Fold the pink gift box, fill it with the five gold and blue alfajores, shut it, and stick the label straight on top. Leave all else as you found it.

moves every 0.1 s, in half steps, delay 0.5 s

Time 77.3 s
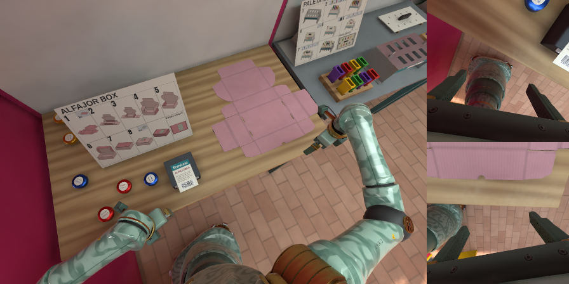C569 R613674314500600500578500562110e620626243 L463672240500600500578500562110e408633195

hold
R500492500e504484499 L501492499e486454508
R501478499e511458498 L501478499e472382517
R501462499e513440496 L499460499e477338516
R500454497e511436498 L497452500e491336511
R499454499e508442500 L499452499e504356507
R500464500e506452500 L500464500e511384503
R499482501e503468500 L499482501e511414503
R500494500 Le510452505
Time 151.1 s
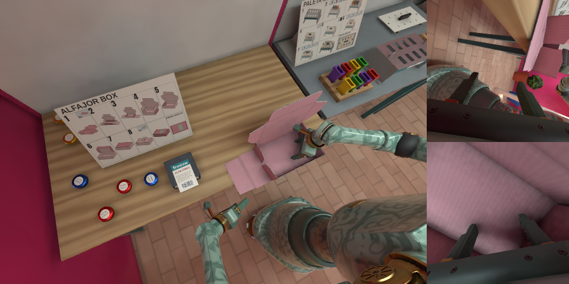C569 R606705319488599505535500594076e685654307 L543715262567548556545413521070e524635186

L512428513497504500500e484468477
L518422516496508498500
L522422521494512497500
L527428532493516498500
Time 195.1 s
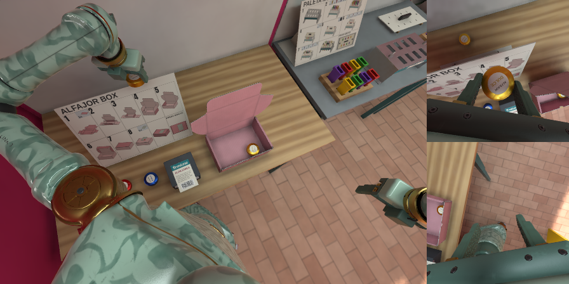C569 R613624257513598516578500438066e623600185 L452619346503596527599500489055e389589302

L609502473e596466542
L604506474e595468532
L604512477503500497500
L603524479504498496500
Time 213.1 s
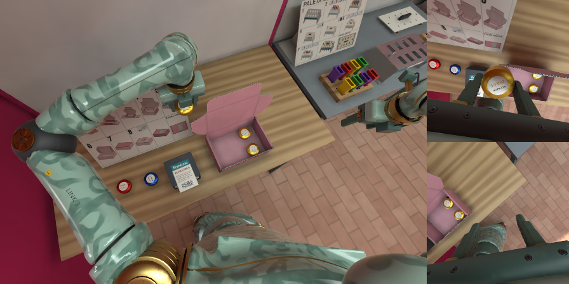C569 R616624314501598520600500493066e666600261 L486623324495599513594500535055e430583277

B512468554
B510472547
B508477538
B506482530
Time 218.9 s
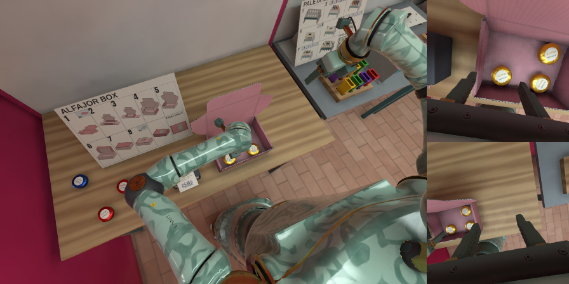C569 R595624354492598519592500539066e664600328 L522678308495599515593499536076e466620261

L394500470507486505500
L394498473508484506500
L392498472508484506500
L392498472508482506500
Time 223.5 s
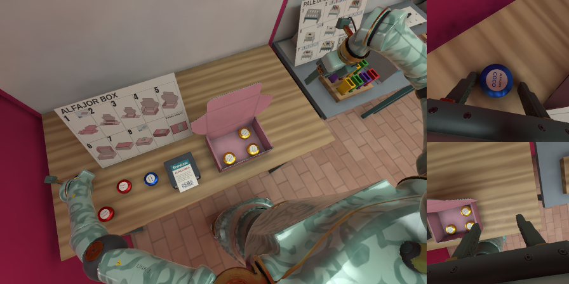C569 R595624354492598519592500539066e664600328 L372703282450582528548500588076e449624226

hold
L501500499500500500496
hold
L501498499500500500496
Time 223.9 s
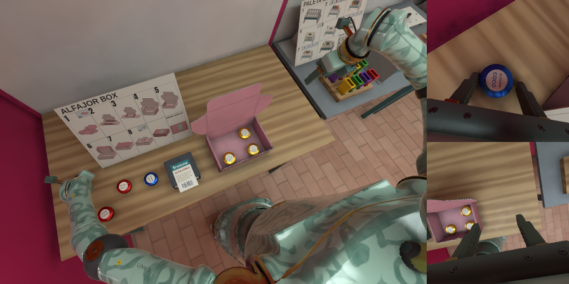C569 R595624354492598519592500539066e664600328 L372703282450582528548500588069e449624226

L500498500
L499498499500500500496
hold
hold
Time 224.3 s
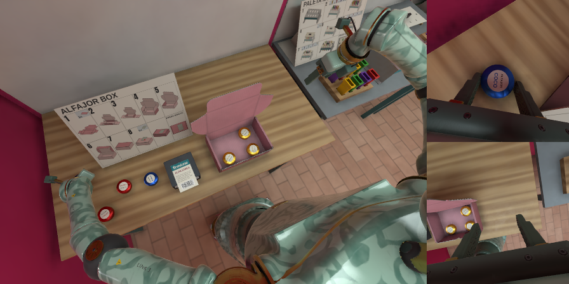C569 R595624354492598519592500539066e664600328 L372703282450582528548500588061e449624226

L500500500500500500496
hold
hold
L512474495500500500506
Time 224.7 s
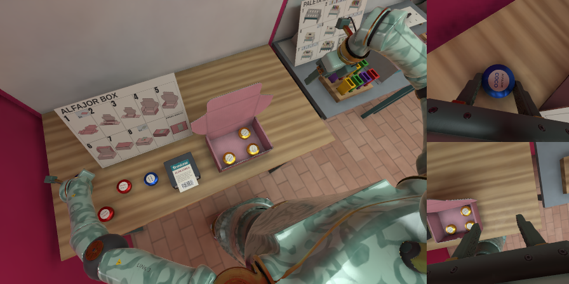C569 R595624354492598519592500539066e664600328 L372703282450582528548500588056e449624226

L523448487
L538428479
L552424479
L567426487
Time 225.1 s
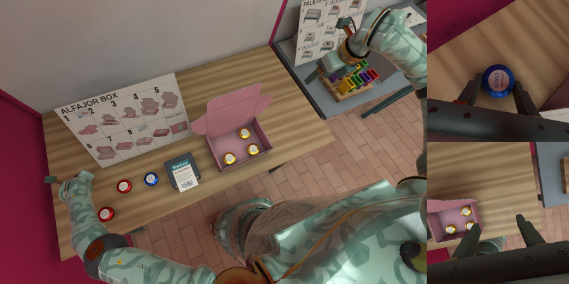C569 R595624354492598519592500539066e664600328 L372703282450582527548500588055e449624226

L581434496500502497500
L592448508500504497500
L600462520500506497500
L602474528497506497500
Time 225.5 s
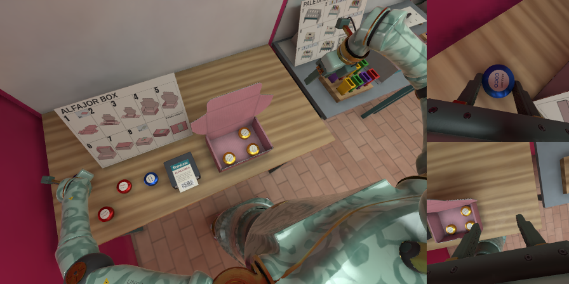C569 R595624354492598519592500539066e664600328 L377694280450582527548500588055e444616215

L603482532496504496500
L602484534497504494500
L606482533497504494500e498502524
L608480531496506496500e497504532
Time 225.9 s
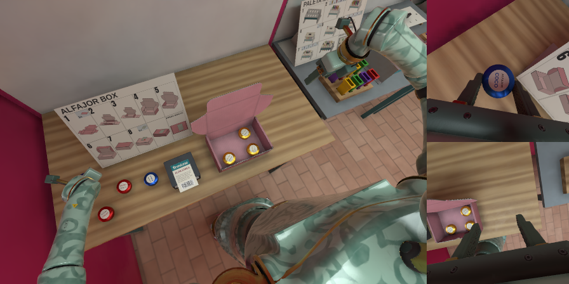C569 R595624354492598519592500539066e664600328 L393681279451582528549499587055e443606201

L610480534496506496500e498510540
L609484533497506494500e501514545
L608486534496506493500
L609490533495508494500
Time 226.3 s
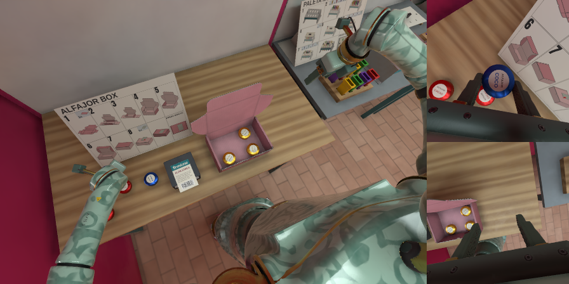C569 R595624354492598519592500539066e664600328 L415676285454584529552499585055e443606201

L609490533496510496500
L609492533497512497500
L609490533499514496500
L608490534499514496500
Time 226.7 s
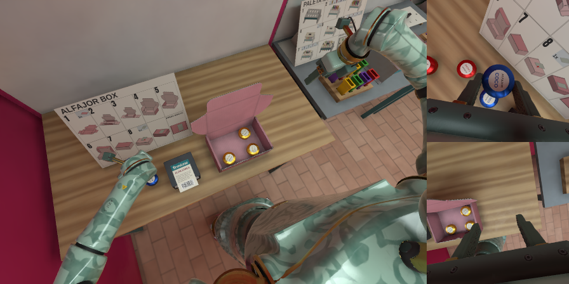C569 R595624354492598519592500539066e664600328 L438672292458586529556499583055e442608209

L605490537497514497500e528510583
L606488538499514499500e533506589
L605486540499512499500
L603486538499510499500
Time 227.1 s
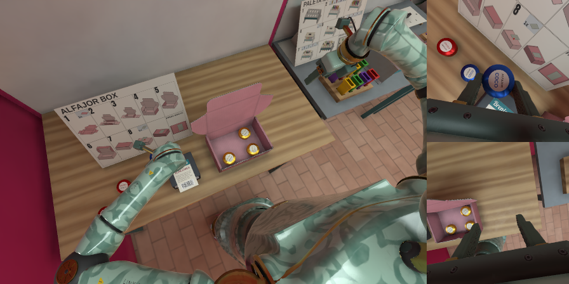C569 R595624354492598519592500539066e664600328 L462671299463588529561500579055e444612223

L602486537499510499500
L601490535500508497500
L599496536500506497500
L592514535500506500500
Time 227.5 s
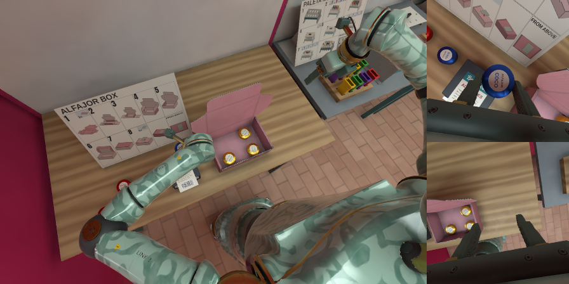C569 R595624354492598519592500539066e664600328 L484668307468589531569500572055e450615240

L584534529500506500500
L557554521
L528564512
L510544505
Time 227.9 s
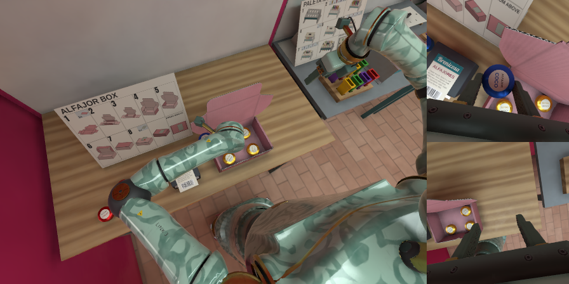C569 R595624354492598519592500539066e664600328 L506666315471590532574500567055e462615259

hold
hold
L499500499
hold
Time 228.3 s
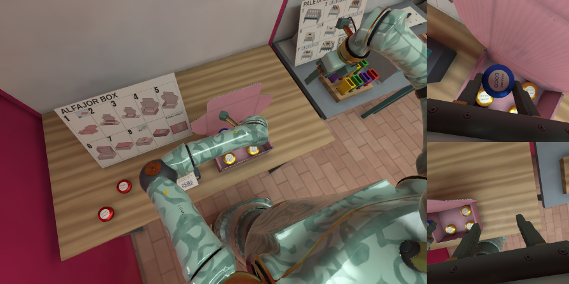C569 R595624354492598519592500539066e664600328 L524673322472590533576500565055e475620270

hold
hold
L499498499
hold
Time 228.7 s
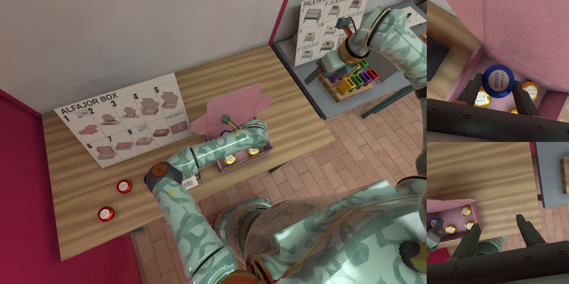C569 R595624354492598519592500539066e664600328 L525678323472590533576499565055e477624269

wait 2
L491530505
L484562512
L483574511
L486570508
L488562505
L493554504
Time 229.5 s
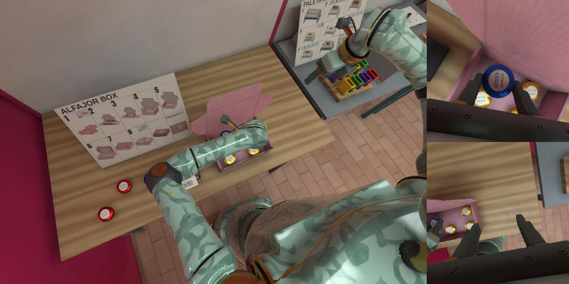C569 R595624354492598519592500539066e664600328 L525678323472590533576500565055e477624269

L499540501
L501528499
L500514497
L500504497500500500515
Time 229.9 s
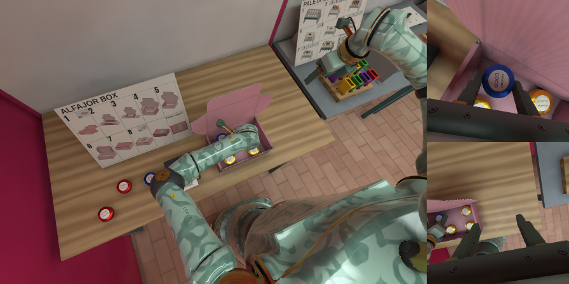C569 R595624354492598519592500539066e664600328 L521693325472590533576500565055e478631266

L499500499500500500511
L500500500
hold
hold
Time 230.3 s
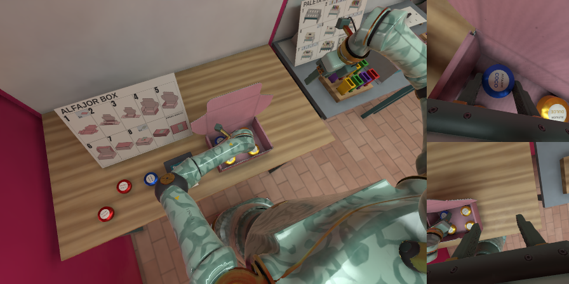C569 R595624354492598519592500539066e664600328 L520702326472590533576500565055e480635264

hold
hold
hold
L501498499
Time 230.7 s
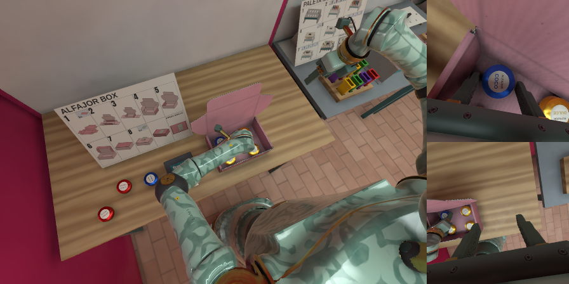C569 R595624354492598519592500539066e664600328 L520703326472590534576499565066e480635264

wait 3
L504462496
L507424490
L508406488500502500500e478456512
L502404485499504499510
L484412471496508498500
L465430456494514497500
L443460450492520497500
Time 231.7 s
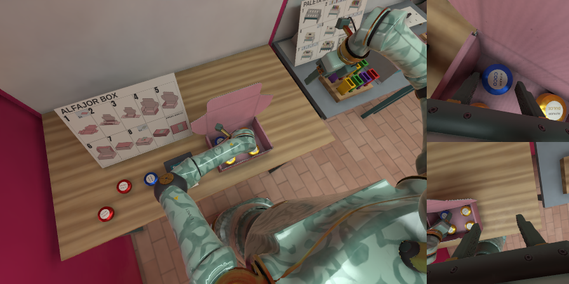C569 R595624354492598519592500539066e664600328 L521697325473590534576499564066e480635265

L426486449490526495500
L414498451489528494500
L407496455486528494500
L407490458487528495500
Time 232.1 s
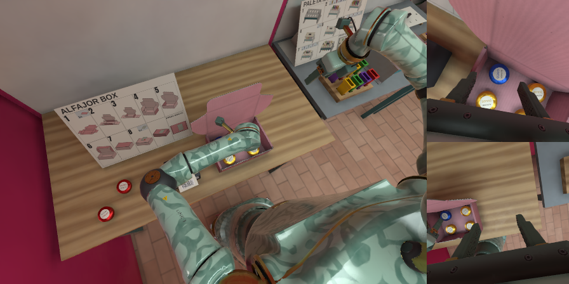C569 R595624354492598519592500539066e664600328 L520678320475591534580499561076e473625265

L408486460490528495500
L410484458493530498500
L411484457494530500500
L416484453497528500500
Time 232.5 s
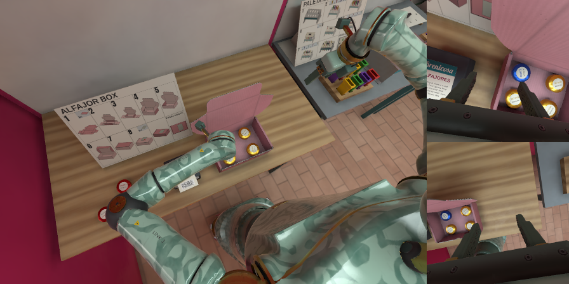C569 R595624354492598519592500539066e664600328 L504675310485594531590499544076e457621250

L414484448497528500500
L419484447497526500500
L419482447497526500500
L419482447496528501500
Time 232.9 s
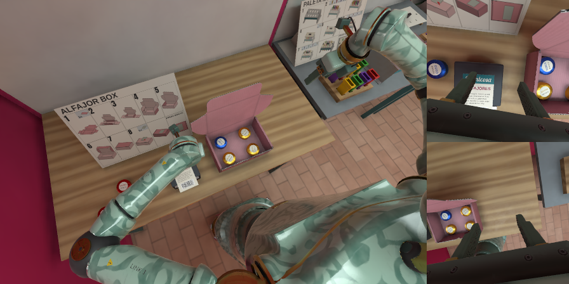C569 R595624354492598519592500539066e664600328 L484672301494596527597499524076e446615230

L416486444496528501500
L423510452496524501500
L434536463497520503500
L458556484499514501500
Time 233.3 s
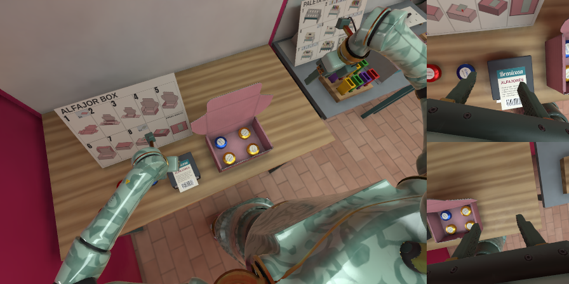C569 R595624354492598519592500539066e664600328 L466669290500597526600499504076e442607210

L483562499499508501500
L497542503
hold
hold
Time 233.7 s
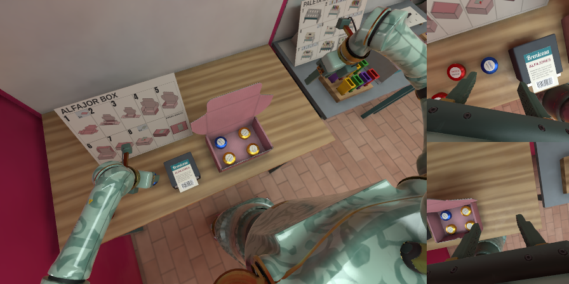C569 R595624353492598519592500539066e664600328 L449669280504597523599499485076e443601197

hold
L504544513
L506588524
L505600526
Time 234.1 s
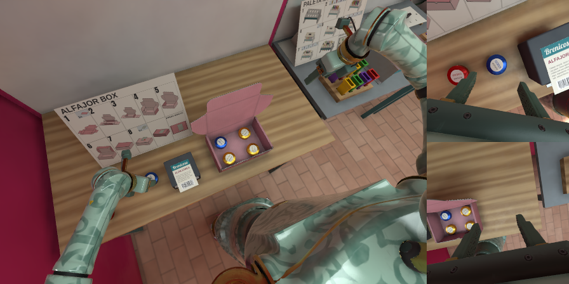C569 R595624354492598519592500539066e664600328 L445679279505598522598500480076e443604198

L503588521
L502566514
L501546507e503518521
L500524503
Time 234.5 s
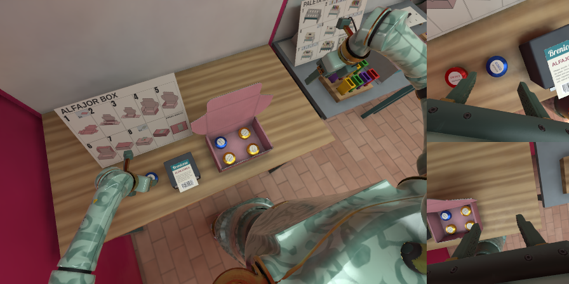C569 R595624353492598519592500539066e664600328 L446685281505597522598500480076e443605199

hold
hold
L501498499500500500496
hold
